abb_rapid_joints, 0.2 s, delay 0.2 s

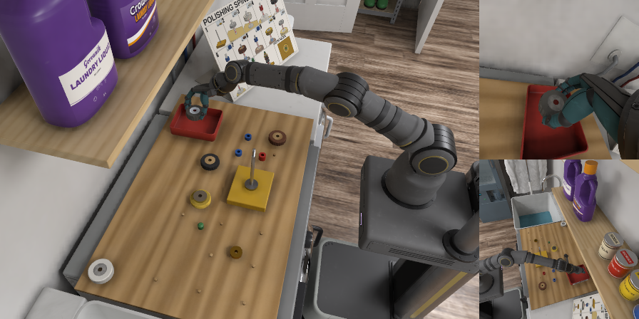R joints 1 59 -26 53 46 33 3, 721 -110 87, 21 33 -92, 85 -53 0, 50, tips 13 8 105, 20 70 105, 5 70 105. Torso joints 540. Base. Camera 400 723 902, 13 -63 -76, -97 -23 3
MoveAbsJ [1.3,59.0,-25.9,52.9,45.5,33.0,2.8], vmax, fine, tool0;
g_MoveTo 49.6;
Set_thumb [12.8,8.0,104.6];
Set_index [20.2,70.1,105.3];
Set_middle [5.5,70.4,104.9];
Set_torso [539.8];
Set_base [0.0,0.0,0.0];

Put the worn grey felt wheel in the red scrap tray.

MoveAbsJ [2.2,61.6,-23.8,53.3,46.7,29.7,0.6], vmax, fine, tool0;
g_MoveTo 34.7;
Set_thumb [13.9,24.9,102.7];
Set_index [19.2,61.2,104.5];
Set_middle [5.5,63.1,103.9];
